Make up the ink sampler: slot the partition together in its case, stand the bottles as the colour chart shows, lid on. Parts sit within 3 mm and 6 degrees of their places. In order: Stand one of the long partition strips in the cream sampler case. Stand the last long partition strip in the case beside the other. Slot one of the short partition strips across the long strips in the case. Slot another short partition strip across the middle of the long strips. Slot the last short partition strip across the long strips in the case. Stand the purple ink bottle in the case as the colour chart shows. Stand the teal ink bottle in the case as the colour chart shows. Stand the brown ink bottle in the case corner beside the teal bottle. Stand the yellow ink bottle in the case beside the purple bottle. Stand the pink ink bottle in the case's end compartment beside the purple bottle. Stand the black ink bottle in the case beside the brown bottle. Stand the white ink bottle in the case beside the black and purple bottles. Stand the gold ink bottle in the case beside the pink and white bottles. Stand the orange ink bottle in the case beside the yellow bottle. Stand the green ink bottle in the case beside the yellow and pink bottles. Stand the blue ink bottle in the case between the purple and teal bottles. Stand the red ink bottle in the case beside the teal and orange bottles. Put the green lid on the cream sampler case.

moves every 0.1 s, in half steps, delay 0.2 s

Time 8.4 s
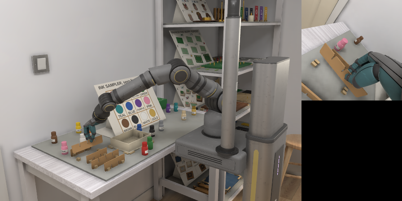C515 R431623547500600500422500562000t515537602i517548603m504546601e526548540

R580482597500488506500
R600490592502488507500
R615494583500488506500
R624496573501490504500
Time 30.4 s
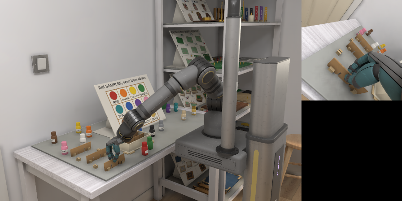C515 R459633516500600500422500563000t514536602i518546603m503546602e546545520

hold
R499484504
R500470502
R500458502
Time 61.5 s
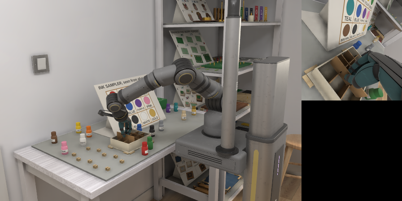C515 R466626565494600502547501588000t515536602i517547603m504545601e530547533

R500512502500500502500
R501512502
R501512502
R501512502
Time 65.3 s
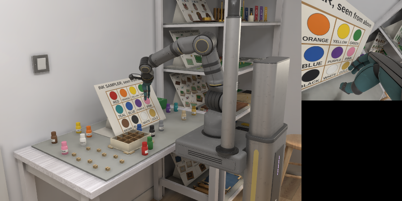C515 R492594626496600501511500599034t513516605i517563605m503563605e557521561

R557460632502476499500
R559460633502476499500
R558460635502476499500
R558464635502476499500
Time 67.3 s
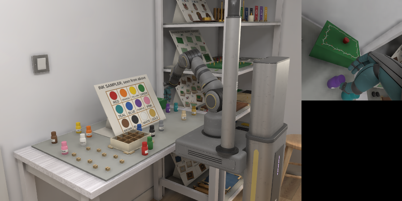C515 R524619703500600500465500594034t513516605i517563605m503563605e550543608

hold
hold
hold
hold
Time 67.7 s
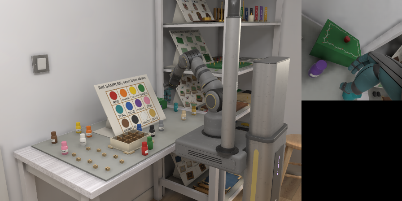C515 R525621703500600500465500594034t513516605i517563605m503563605e550543609

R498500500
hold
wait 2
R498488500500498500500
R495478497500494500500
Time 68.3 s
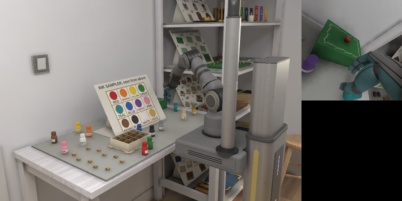C515 R524621703500600500465500594034t513516605i517563605m503563605e550543609

R482478489500484500500
R468486479500472500500
R456492472500462500500
R448496468500458500500e510494501
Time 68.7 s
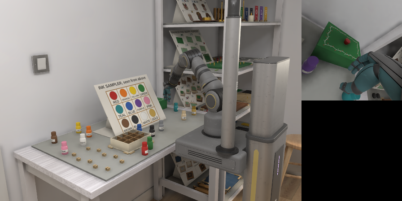C515 R523618702500600500462500592034t513516605i517563605m503563605e550542608

R444498467500454500500e508498502
R442500467500454500500
R446500468500454502500
R450502469500458502500
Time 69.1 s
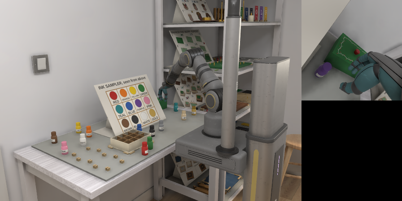C515 R516618698500600500442500582034t513516605i517563605m503563605e552541608

R462510478500470502500
R477520486500480500500
R489520493
hold
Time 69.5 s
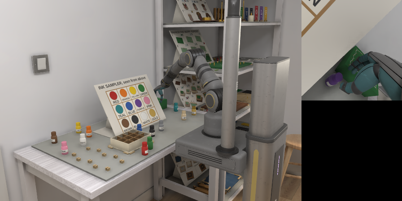C515 R507618693500600500425500566034t513516605i517563605m503563605e553542609

hold
hold
hold
R500510500t500505500i500495500m500494500
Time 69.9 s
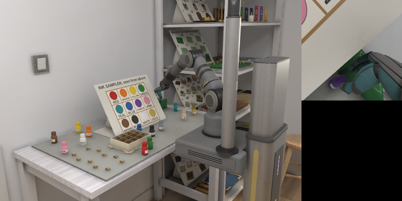C515 R506621692500600500422500563034t513516605i517563605m503563605e554543610

R500522500i500490500m500489500
R500532500t499505500i500490500m500495500
R500534500t499504500i500496500m500494500
R500524500t500504500i500497500
Rt500504500i500501500
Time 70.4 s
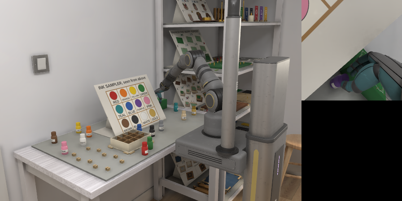C515 R506623692500600500422500563022t513521605i517555605m503555606e554544611

R500506500t500503499i500498500m500499499
R500502500t500507498i500495499m500497499
R500488500t501512496i500492497m500495497
R500468500i500492497
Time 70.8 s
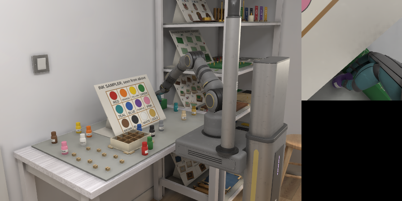C515 R506626692500600500422500563018t513523605i517554605m503554606e554545612

R500432502t500511497i500493498m501494498
R500398502t500508498i500495499m501496499
R500374500
R500360500
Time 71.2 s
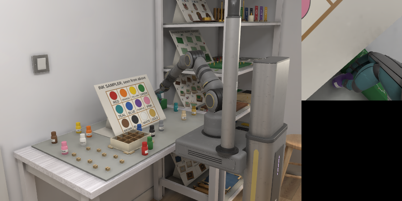C515 R506622692500600500422500563016t513524604i518552605m503553605e554543610

R500352500
R500350498
R497352487
R493358471
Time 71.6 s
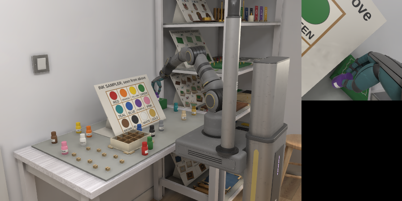C515 R506601692500600500422500563016t513524604i518552605m504554605e554538605

R485370447
R479386420
R473410396
R469436379
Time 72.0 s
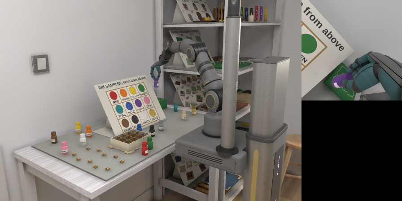C515 R505578688500600500422500563016t513524604i518552605m504554605e555534601

R465474369t501511497i499493498m500495498
R464506365t501512497m500494498
R464534367t501513497i499492498
R464550367
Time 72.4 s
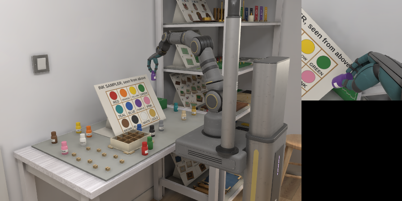C515 R500566670500600501422499563016t513524604i518552605m504554605e559525586

R463560369
R463562369t501513496
R465564371
R465562371
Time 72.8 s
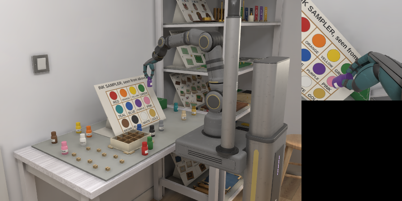C515 R494573648500600500423499563016t513524604i518551605m503553605e566520573

R465562371
R465562371
R465562371
R465564371
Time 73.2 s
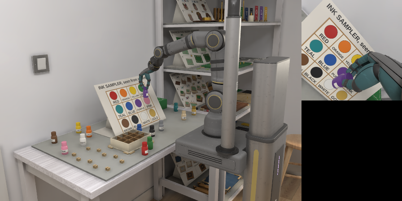C515 R489583627500600501422500563015t513524604i518551605m503553605e572519566

R465562369
R465564369
R465562371
R464564373
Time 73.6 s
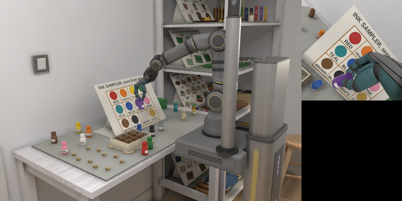C515 R483593606500600501422500563015t513524604i518551605m503553605e573519563

R468566382
R472568394
R480562427
R488554458
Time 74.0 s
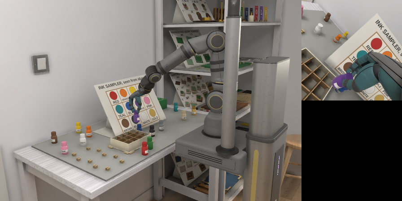C515 R478604585501600501422500563015t513524604i518551605m503553605e568519564

R496536483
Rt500508498i500495498m500496499
hold
hold
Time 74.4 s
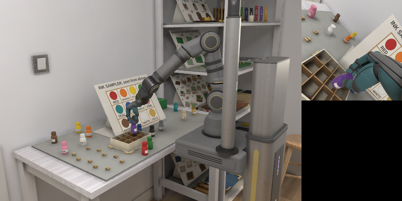C515 R475613575500600500422500563015t513524604i518551605m503553605e561520566

hold
hold
hold
R501498504
hold
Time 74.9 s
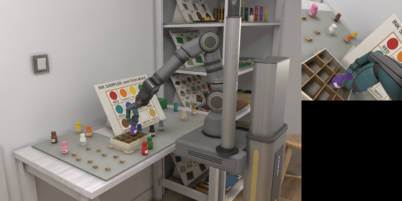C515 R475614575500600500422500563016t513524604i518552605m503553606e560520566

hold
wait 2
R499502504
R499508506
R499522506
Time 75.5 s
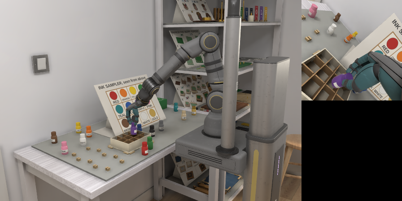C515 R475614575500600500422500563016t513524604i518552605m503553606e561520566

R499536504
R500546502
R500548502
R500540502
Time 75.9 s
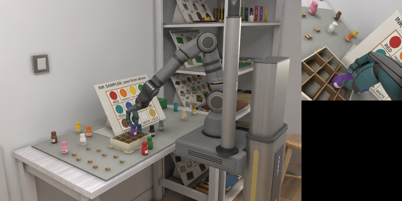C515 R475618576500600500422500563016t513524604i518551605m503553606e558521567

R500530500
R501516502
hold
hold
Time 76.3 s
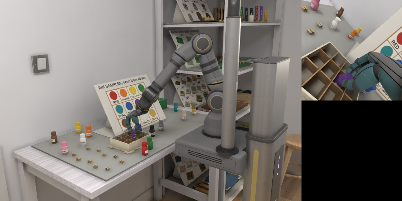C515 R475624576500600500422500563016t513524604i518551605m503553606e553522568

Rt500509498i499494498m501495498
Rt501511497i499493498
Rt501512497m500494498
Rt500506499i500496499m500497499
Rt499500500i501500500m499500500
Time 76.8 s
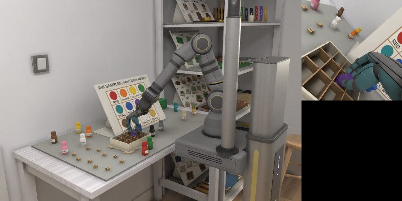C515 R475625576500600500422500563016t513524604i518551605m504553606e553523568

Rt500499500i500501500m500501500
Rt500499500i500502500m500502500
Rt500498500i500503500m500503500
Rt500497500i500503500m500503500
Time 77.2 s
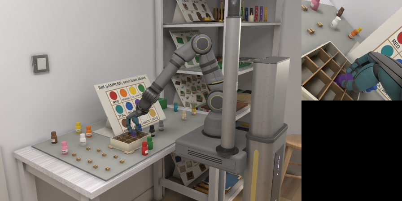C515 R475625576500600500422500563018t513522605i518552605m503554606e553523568

R500492502t500493500i500509500m500508500
R500480502
R506460516500502500500t500497500
R517442537500506500500
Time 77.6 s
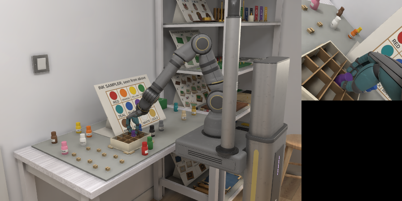C515 R475625576500600500422500563026t513519605i518556605m503558606e553523568

R531432564500510500500
R544432588500514500500
R550434604500518500500
R554434613500520500500
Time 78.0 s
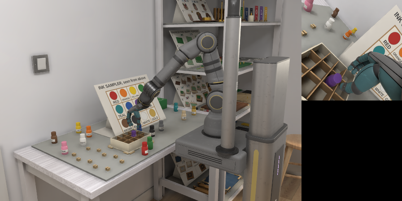C515 R477617581500600500424500565034t513516605i518562605m503563606e560520567

R555436615500520500500
R555438615500520500500
R557442618500520500500
R558448620500520500500
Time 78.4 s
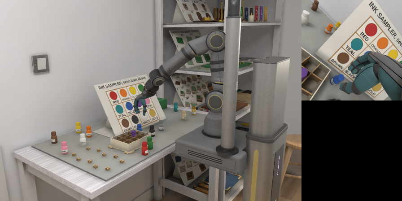C515 R485606598500600500431500572034t513516605i518562605m503563606e570519563

R559456623500520500500
R561464623500520498500
R561472625500522498500
R560480627500522498500
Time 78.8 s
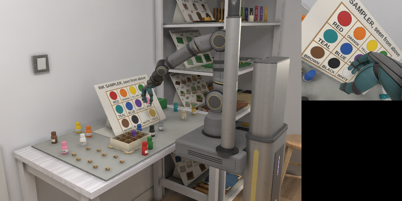C515 R494598617499600500440500580034t513516605i518562605m503563606e575519562

R562488629500522500500
R562496629500522500500
R562504627502522500500
R562512627502522500500
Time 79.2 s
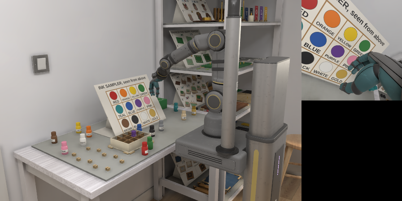C515 R504594637500600499450501586034t513516605i518562605m503563606e573519566

R562520627502522500500
R562526627502522500500
R561536625502520499500
R559542623502520499500
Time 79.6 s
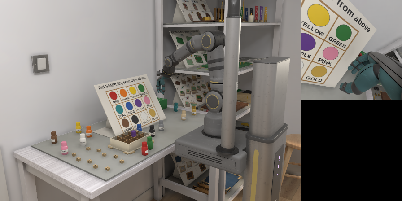C515 R513595658499600499461500592034t513516605i518562605m503563606e567520574

R558550620502520500500
R557556616500520500500
R555562615500520500500
R556564613502520500500
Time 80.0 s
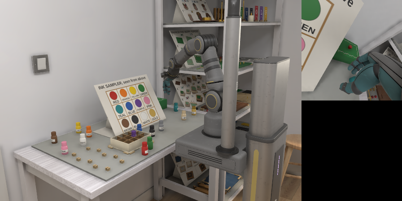C515 R523601678500600500471500596034t513516605i518562605m503563606e561524587

R552564610502520500500
R550560604502518500500
R540554587502514500500
R528546561502510500500
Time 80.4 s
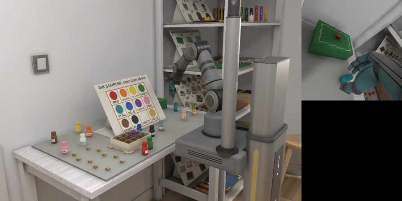C515 R532611696500600499482501598034t513516605i518562605m503563606e558534602

R516534535
hold
hold
hold
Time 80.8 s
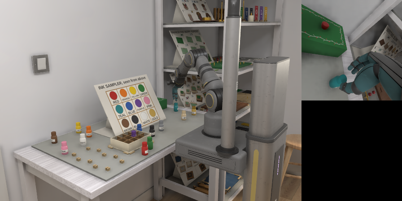C515 R537619708500600500489500599034t513516605i518562605m503563606e557542611

R500502500
hold
R500502500t500505500i500498500m500496500
R500512502t500507500i500492500m500494500
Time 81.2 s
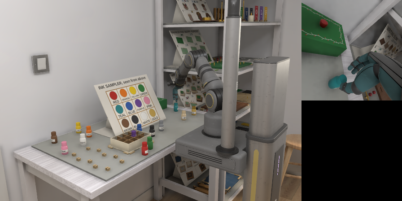C515 R538620709500600500489500599034t513516605i518562605m503563606e557543612

R501522504t500507500i500490500m500494500
R501532504t500506500i500495500m500494500
R500534502t500505500i500496500m500494500
R500524500t500504499i500498499m500498499
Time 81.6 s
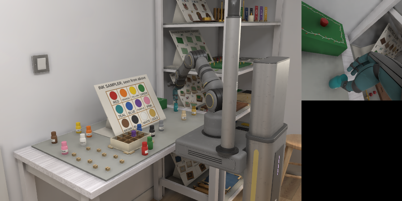C515 R538622709500600500489500599023t513521605i518556605m503558606e557544612

Rt501507498i499495499m500498499
hold
Rt500510498i499494499m500497499
R500492500t500510497i500493498m501496499
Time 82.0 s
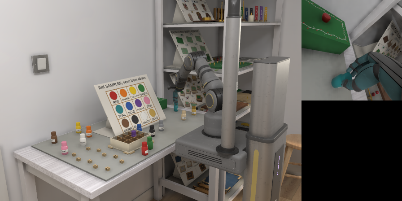C515 R538626709500600500489500599017t513524605i518553605m503554605e557546614

R499474498t501511497
R492446483500498500500t501512497i500492498
R482422464500496500500t501513496i499492497m500495498
R466414438500492500500
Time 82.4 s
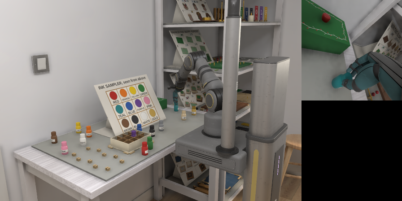C515 R538625709500600500489500599016t513525604i518553605m504554605e557545613

R456420414498488500500
R446428397498484500500
R444432389498482500500
R443434386500482500500
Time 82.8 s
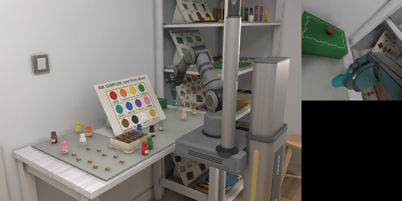C515 R534613701500600500486500599016t512525604i518553605m503554605e557536604

R443436386500482500500
R441440386498482500500
R441444384498482500500
R440448381498482500500
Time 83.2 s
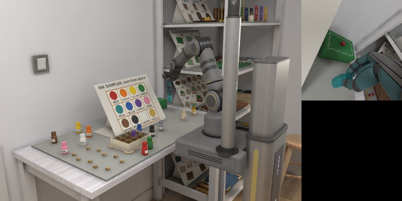C515 R525602683500600501476499597016t512525604i518553605m503554605e559526589

R440454379498482500500
R438460379498482500500
R437466376498480500500
R435474376498480500500
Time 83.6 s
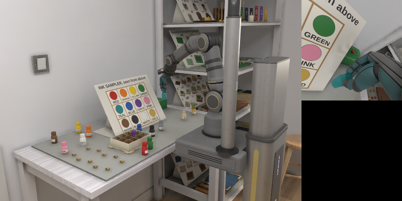C515 R515593664500600501466499594016t512525604i518553605m503554605e565521576

R435480376498480500500
R435486376498480500500
R437492374500480500500
R437498374500480500500
